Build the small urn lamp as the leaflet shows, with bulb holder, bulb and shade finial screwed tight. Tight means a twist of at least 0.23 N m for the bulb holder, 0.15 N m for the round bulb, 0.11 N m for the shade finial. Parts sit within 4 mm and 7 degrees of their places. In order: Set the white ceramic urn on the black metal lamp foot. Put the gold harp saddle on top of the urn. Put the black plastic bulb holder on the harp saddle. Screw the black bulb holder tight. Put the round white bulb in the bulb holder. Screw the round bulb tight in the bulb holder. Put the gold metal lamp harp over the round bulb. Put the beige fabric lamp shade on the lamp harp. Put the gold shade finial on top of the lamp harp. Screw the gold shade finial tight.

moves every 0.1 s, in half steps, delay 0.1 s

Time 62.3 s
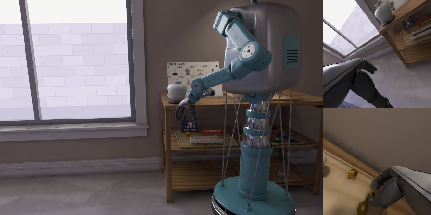C513 R715575775500600500522500597031t515524625i524570626m507570626e710487691 L527586558500600500564500423096t515512623i521394624m504394625e586505493

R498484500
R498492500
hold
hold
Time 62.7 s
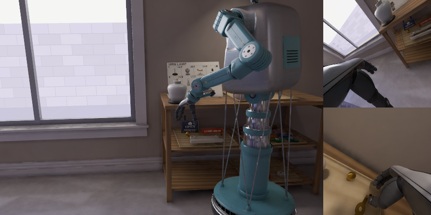C513 R715572775500600500522500598032t515524625i524571626m507570626e711485691 L527586558500600500564500423096t515512623i521394624m504394625e586505493

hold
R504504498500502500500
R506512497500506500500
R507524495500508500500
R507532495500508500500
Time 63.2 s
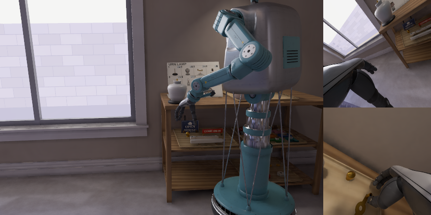C513 R716575775500600500526500597032t515524625i524571626m507570626e710487691 L527586558500600500564500423096t515512623i521394624m504394625e586505493

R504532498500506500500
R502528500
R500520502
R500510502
